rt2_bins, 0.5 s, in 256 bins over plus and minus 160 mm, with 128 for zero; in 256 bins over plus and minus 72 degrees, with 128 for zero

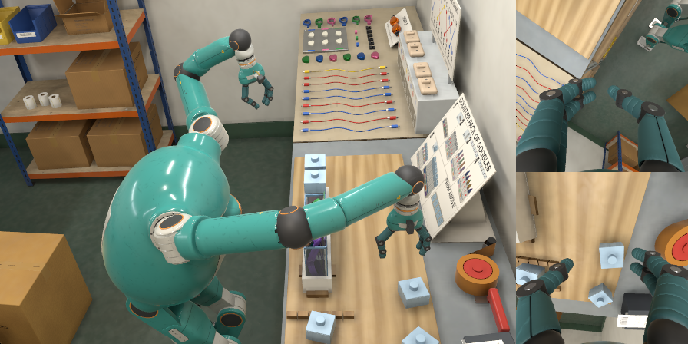R 637 -167 152, -1 0 -100, 98 21 -1, 84, tips 0 -51 145, 12 50 147, -12 50 147. L 228 422 269, 18 0 -98, -85 -50 -16, 16, tips 0 17 145, 12 -16 146, -12 -16 147. Base. Camera 464 -1205 1220, -13 79 -60, 99 9 -11

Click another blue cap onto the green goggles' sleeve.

0 150 103 89 128 128 131 84 128 128 128 128 128 128 128 128 128 128 128 128 128 128 128 223 128 128 128 128 128 128 128 128 128 128 128 128
